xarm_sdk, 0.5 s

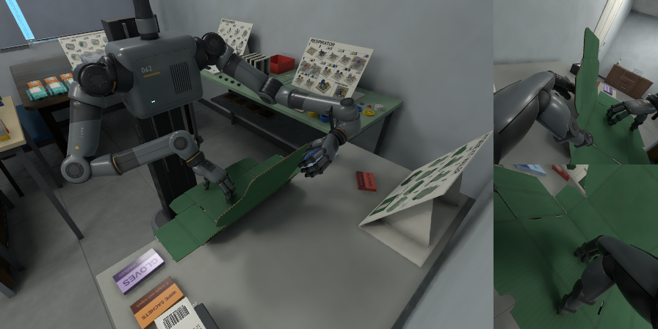R 426 -30 818, 2 0 -100, 90 43 2, 92, tips 17 -8 123, 29 101 125, 6 101 125, -17 101 121. L 592 204 930, -54 -70 -47, -75 65 -12, 80, tips 17 1 123, 28 -95 124, 6 -95 124, -17 -95 121. Base. Camera 1012 -361 1458, -62 48 -62, 64 77 -4
right.set_servo_cartesian([426.5, -30.1, 817.9, 178.7, 0.5, 115.5])
right.set_gripper_position(814)
right.move_thumb(16.8, -7.6, 123.3)
right.move_index(28.6, 101.1, 124.9)
right.move_middle(5.6, 100.6, 125.0)
right.move_ring(-17.4, 100.9, 121.1)
left.set_servo_cartesian([591.9, 204.5, 929.6, -166.0, -60.9, -143.5])
left.set_gripper_position(708)
left.move_thumb(16.6, 1.4, 123.4)
left.move_index(28.0, -94.9, 124.4)
left.move_middle(5.6, -95.1, 124.1)
left.move_ring(-16.9, -94.8, 121.2)
base.move(0.0, 0.0, 0.0)

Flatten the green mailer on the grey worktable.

right.set_servo_cartesian([424.9, -30.5, 807.3, 180.9, 0.1, 115.5])
right.set_gripper_position(818)
right.move_thumb(16.9, -8.1, 123.5)
right.move_index(28.5, 101.1, 124.9)
right.move_middle(5.6, 101.0, 126.5)
right.move_ring(-17.5, 100.8, 121.1)
left.set_servo_cartesian([570.8, 196.7, 928.1, -169.6, -45.1, -155.0])
left.set_gripper_position(697)
left.move_thumb(17.0, 1.2, 124.1)
left.move_index(28.1, -92.8, 125.4)
left.move_middle(5.6, -95.2, 124.2)
left.move_ring(-16.7, -94.4, 121.1)
base.move(0.1, 0.0, 0.0)
